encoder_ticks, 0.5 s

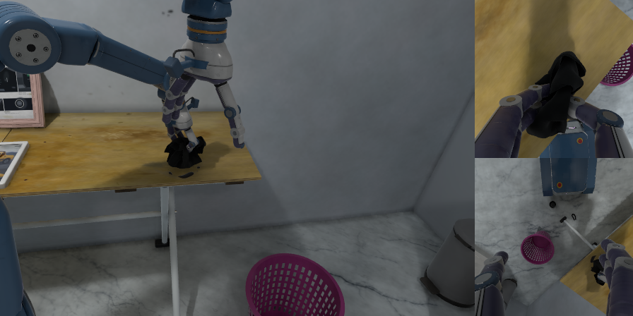R joints 170 -12 95 12 -74 -91, 496 -160 1066, 0 0 -100, 0 100 0, 126, tips 0 -75 146, 12 74 147, -12 74 147. L joints 118 -16 54 7 -47 92, 734 71 829, 27 -4 -96, -15 -99 0, 3, tips 0 15 142, 12 -6 146, -12 -4 143. Torso joints 597. Camera 89 -451 1316, 75 40 -53, 52 -85 10
3977,1916,3127,2183,1208,1015,126,0,-75,146,12,74,147,-12,74,147,3394,1870,2658,2131,1511,3093,3,0,15,142,12,-6,146,-12,-4,143,597

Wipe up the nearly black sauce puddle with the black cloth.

3977,1916,3127,2183,1208,1015,126,0,-75,146,12,74,147,-12,74,147,3414,1855,2704,2155,1559,3070,0,0,-12,127,12,20,131,-12,11,134,597
